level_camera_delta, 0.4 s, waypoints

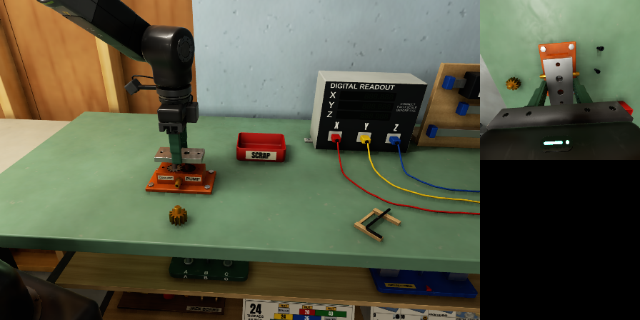R -129 333 624, 0 100 1, 5 -1 100, 50. Camera 415, 1 49 87, 100 -2 0

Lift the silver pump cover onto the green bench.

R500496500500500500490
